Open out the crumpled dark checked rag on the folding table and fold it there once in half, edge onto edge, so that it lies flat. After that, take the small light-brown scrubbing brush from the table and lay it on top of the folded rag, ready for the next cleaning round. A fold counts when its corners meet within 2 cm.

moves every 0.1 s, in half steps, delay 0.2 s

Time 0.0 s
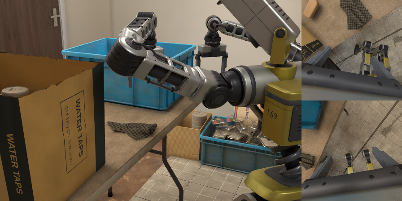C520 R564601611500600500595500530110e633566601 L495590540500600500595500530110e481548471

hold
R500496500 L500496500
R500488500e500488500 L500488500e500488500
R500476500e500476500 L500476500e500476500
R500464500e500464500 L500466500e500464500
R500456500e500458500 L500456500e500458500
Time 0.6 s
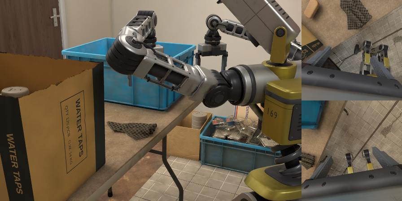C520 R564599611500600500595500530110e633565601 L495588541500600500595500530110e482547471

R500446500e499450498 L500446500e503450501
R500452500e499454498 L500450500e503454501
R500458500e500460500 L500458500e500460500
R500460500e500460500 L500460500e500460500
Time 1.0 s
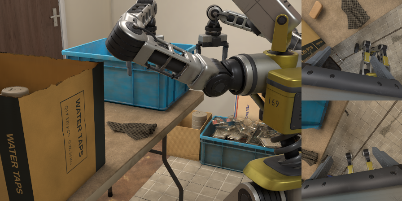C520 R564589611500600500595500530110e632556600 L495578541500600500595500530110e482538471

R500460500e500460500 L500462500e500460500
R500460500e500460500 L500460500e500460500
R500462500e500462500 L500462500e500460500
R500460500e500460500 L500460500e500460500
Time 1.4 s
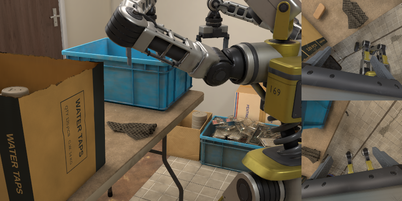C520 R564580611500600500595500530110e632547600 L495569540500600500595500530110e482529471

R500462500e500462500 L500462500e498462501
R500462500e500460500 L500462500e498460501
R500460500e500458500 L500460500e500458500
R500456500e500456500 L500456500e500456500
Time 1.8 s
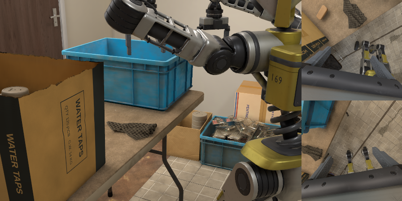C520 R564572611500600500595500530110e632539600 L495561540500600500595500530110e482521471

R500454500e500456500 L500454500e500456500
R500456500e500456500 L500456500e500456500
R500460500e500458500 L500460500e500458500
R500466500e501462502 L500466500e497462499
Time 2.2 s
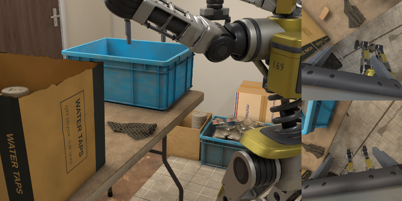C520 R564562611500600500595500530110e632529600 L495551540500600500595500530110e482511471

R500476500e501470502 L500476500e496472500
Le497486499
hold
R500500500
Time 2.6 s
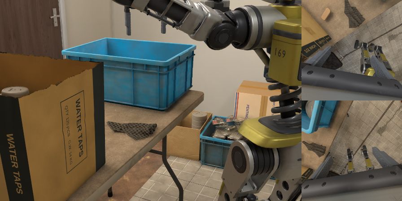C520 R564556611500600500595500530110e633521601 L495545540500600500595500530110e481504471

hold
hold
hold
L498500501
L495508503500498500500
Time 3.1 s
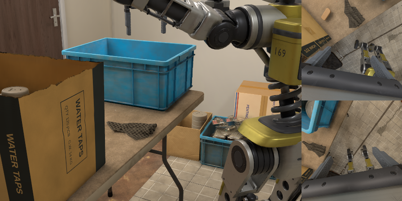C520 R564556611500600500595500530110e633521601 L495545540500600500595500530110e481503471

L489520505501494502500e489518505
L481532507499490503500e482532509
L476542510499488503500e478542514
L473554514500486504500e476550515
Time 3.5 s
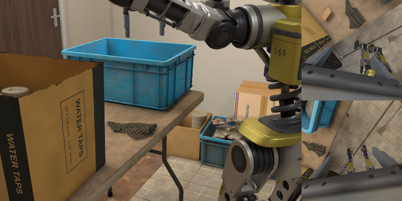C520 R564556611500600500595500530110e633521601 L493548541499600500595501533110e480505471

L472566516500482504500e475560517
L472578519500478504500e474574520
L475586522501476506500e476584519
L482594522504476507500e481590521
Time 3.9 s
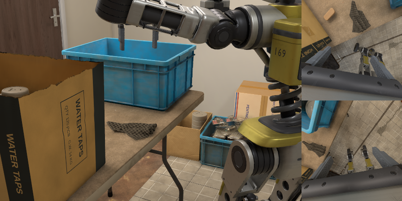C520 R564556611500600500595500530110e633521601 L487560544497600499590503544110e475515474

L489600523504474507500e487598522
L497604524505472506500e497604520
L507606523505472506500e506608520
L517604520508470507500e516610514
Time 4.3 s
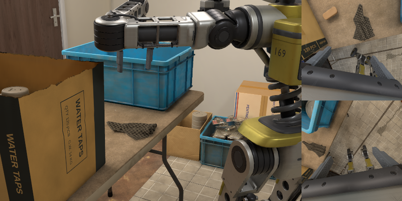C520 R564556611500600500595500530110e633521601 L484581549492600500580506560110e471535479

L530600523510470506500e526608516
L538596521512470505500e534604514
L544586520512470505500e541600510
L549576518513470503500e549592509
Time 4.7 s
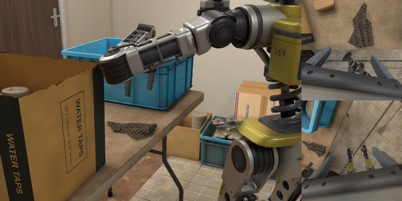C520 R564556611500600500595500530110e633521601 L489604554488599504564505577110e475558483

L553566516513472503500e553582507
L555556515512474501500e554574504
L552546514513474500500e555564501
L548536511512476501500e552554500
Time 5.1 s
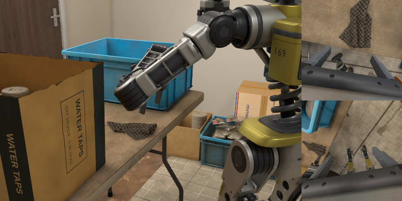C520 R564556611500600500595500530110e633521601 L499619558484598509546499589110e485578485

L543528510511480499500e546544501
L535520507508484498500e538534501
L528514506506486499500e531526500
L518508504504490500500e522516500
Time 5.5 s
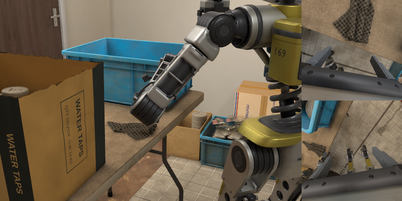C520 R564556611500600500595500530110e633521601 L509627560483597515530491595110e496590486

L510504502
hold
hold
L484508522497500495472
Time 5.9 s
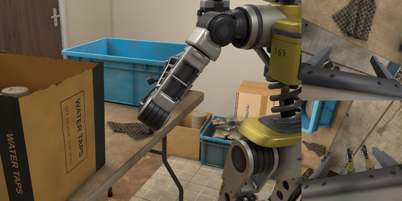C520 R564556611500600500595500530110e633521601 L512628561482597516525489596110e501594486

L471514544493500490460
L465518554489500488460
L465516554487500488460
L464516552489500488460
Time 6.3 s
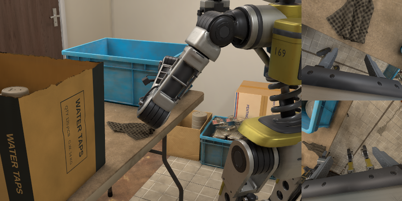C520 R564556611500600500595500530110e633521601 L509630567487598512524491597066e500595490

L464516552489500488463
L466518551489500488500
L470522547492500488500
L473534536495500494500
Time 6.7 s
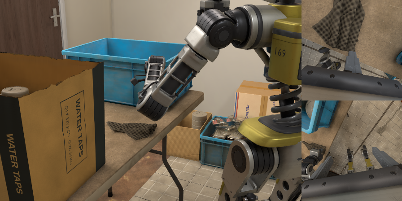C520 R564556611500600500595500530110e633521601 L501634578496600503523498597000e500594504

L481544525
L488532513
L497512504
hold
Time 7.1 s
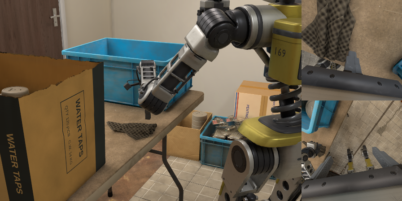C520 R564556611500600500595500530110e633521601 L496642585501600499523501597000e501593513

hold
hold
L498502496
L497506495
L497510495
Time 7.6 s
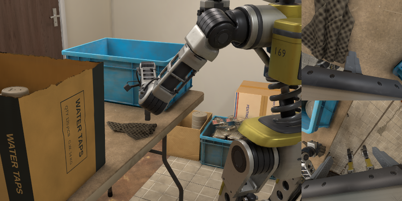C520 R564556611500600500595500530110e633521601 L496642585500600500523500597000e501593513

L498510496
L499510498
L500510500
L501510502
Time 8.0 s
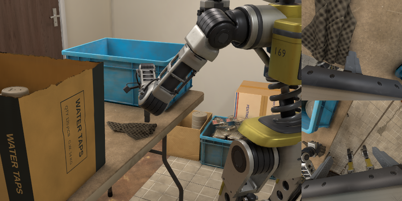C520 R564556611500600500595500530110e633521601 L495644584500600500523500597000e501593512

L500510500
L500510500
L500512500
L500512500
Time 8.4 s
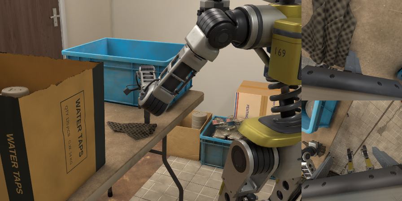C520 R564556611500600500595500530110e633521601 L495646584500600500523500597000e502594512

L500500500
hold
hold
hold
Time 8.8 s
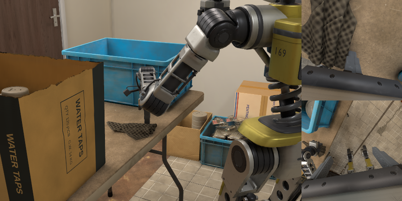C520 R564556611500600500595500530110e633521601 L495647584500600500523500597000e502594512

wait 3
L500502500
L500506500
L500510509
L499510521
L502510530
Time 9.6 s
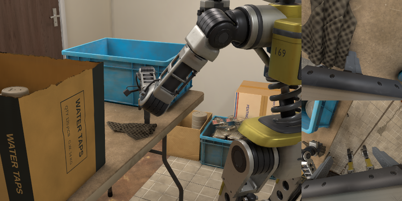C520 R564556611500600500595500530110e633521601 L495647584500600500523500597000e502594512

L503510532
L503508532502502499500
L501508533
L501508533
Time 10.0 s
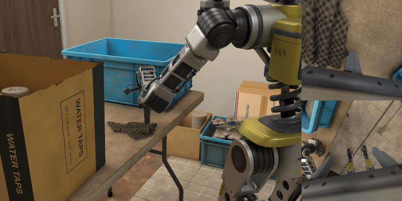C520 R564556611500600500595500530110e633521601 L495647589500600500523500597000e503593518

L501508533
L504508525
hold
hold
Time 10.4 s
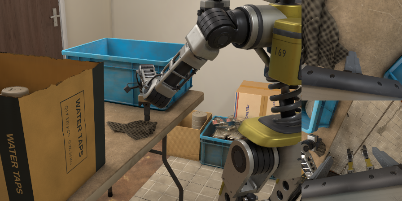C520 R564556611500600500595500530110e633521601 L495647596500600500524500597000e505591525

L500500500500500500500
L501490502
L499482498
L497486468
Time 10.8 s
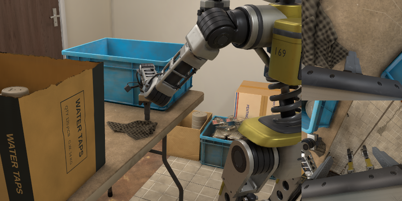C520 R564556611500600500595500530110e633521601 L495647598500600500524500597000e505591526

L493498438
L494512449
L497520481
L500518500
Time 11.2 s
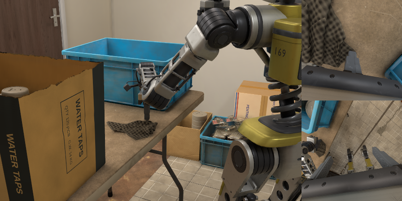C520 R564556611500600500595500530110e633521601 L495645591500600500524500597000e503592519

L501512502
hold
hold
hold
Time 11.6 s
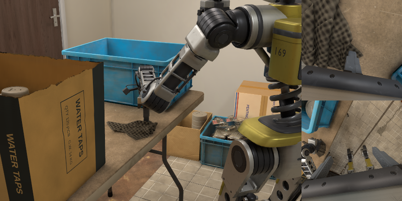C520 R564556611500600500595500530110e633521601 L494647589500600501524499597000e503593517

hold
hold
L492508506498498501500
L475510517498494501500
L463510524500488500500
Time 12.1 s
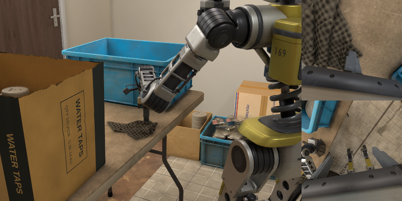C520 R564556611500600500595500530110e633521601 L494647589500600501524500597000e503593517

L457508522503480501500
L454508519505474504500
L452508516507472505500
L451508514509472504500
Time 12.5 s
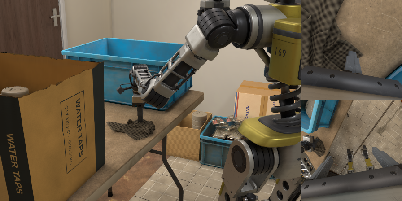C520 R564556611500600500595500530110e633521601 L487647594499600502513498599000e503591522

L447506511512472505500
L447506511512472505500
L446506509512472505500
L448506513514472506500
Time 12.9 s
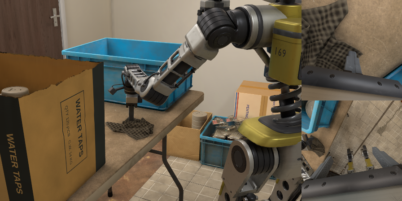C520 R564556611500600500595500530110e633521601 L476647597495600508493491599000e502589524

L449504515514472506500
L450504516513474504500
L451504518515476503500
L455502521515476503500
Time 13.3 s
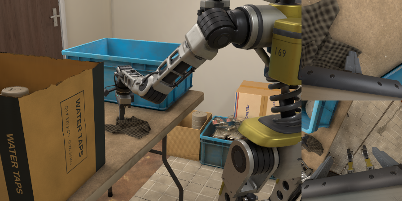C520 R564556611500600500595500530110e633521601 L466647600489598516473481595000e501588525

L457500526516478505500
L463500532516480505500
L467498537515482503500
L473496540513486503500
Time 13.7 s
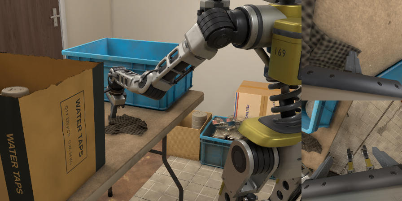C520 R564556611500600500595500530110e633521601 L456646605484595525459470586000e500586528

L481496546511492503500
L490496537508496503500
L496498518
L499500503501500502500
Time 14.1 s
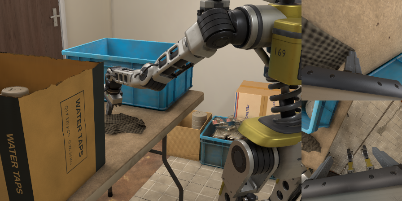C520 R564556611500600500595500530110e633521601 L451646614479593532452462579000e501581536

L500500500
hold
L500498496505500502500
L501492488511502503500
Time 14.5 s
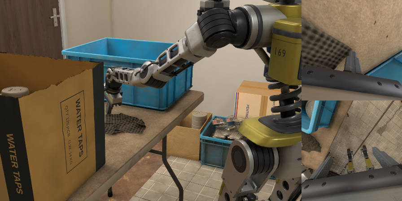C520 R564556611500600500595500530110e633521601 L451646615478592533452461579000e501579538

L499494480514502506500
L498500479516500510500
L499510485513500507500
L499512494506500504500
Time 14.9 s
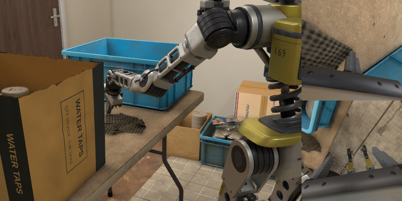C520 R564556611500600500595500530110e633521601 L451645612476588540455453576000e501585530

L500510500
L501506502
L501506511
L504506525
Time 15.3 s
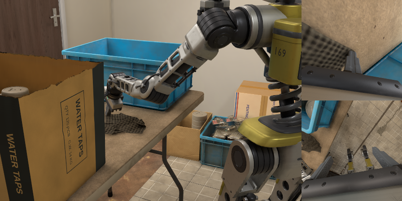C520 R564556611500600500595500530110e633521601 L451646611473586544456448573000e502589525

L504506534
L503506537
L503506537
L504506538
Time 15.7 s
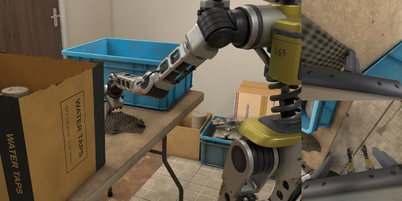C520 R564556611500600500595500530110e633521601 L451646616473586544456448573000e502586530

L504506529500500500500
L504506516
hold
L502506499
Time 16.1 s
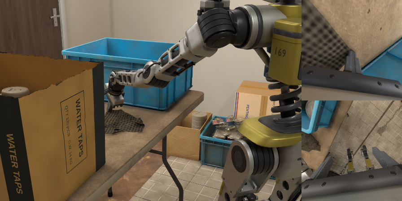C520 R564556611500600500595500530110e633521601 L451646623473585544456448573000e503580539

hold
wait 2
L508478489497502499500
L517454476495506498500
L527450457486514498500
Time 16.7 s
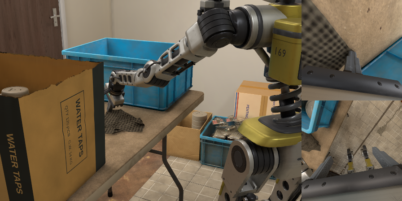C520 R564556611500600500595500530110e633521601 L451646623473585544456448573000e504579540

L542466441478522496500
L547478433473526496500
L547480429473528496500
L547480429473528496500e479506455
